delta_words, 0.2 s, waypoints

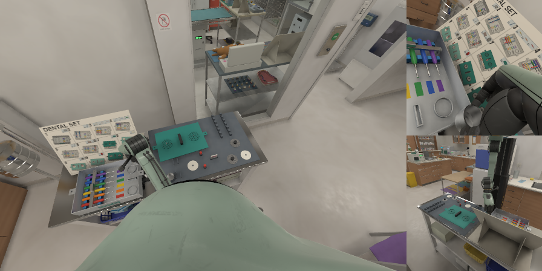R -367 728 356, 1 100 0, -83 1 56, 23, tips 20 27 149, 20 84 150, 8 54 76, -14 52 68. Base. Camera 1699, 0 82 57, 100 0 0

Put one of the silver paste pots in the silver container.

R left 40 down 14 near 14 ccw 1 close 15t501513497i501489498m500500500r500500500
